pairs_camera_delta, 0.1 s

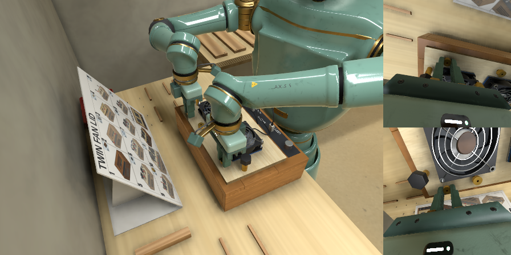R -7 -50 796, 7 70 71, 39 64 -66, 17. L 84 81 657, 7 70 71, -39 -64 67, 17. Base. Camera 660, -6 -70 -71

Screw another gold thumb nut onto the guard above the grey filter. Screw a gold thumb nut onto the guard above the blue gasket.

R: position x=+0 y=-6 z=-6 rotation rx=+0.0 ry=+0.0 rz=+0.1 grip=-17 | L: position x=-2 y=-5 z=-4 rotation rx=+0.0 ry=+0.0 rz=+0.1 grip=-17 | base forward=+0 left=+0 turn_left=+0.0
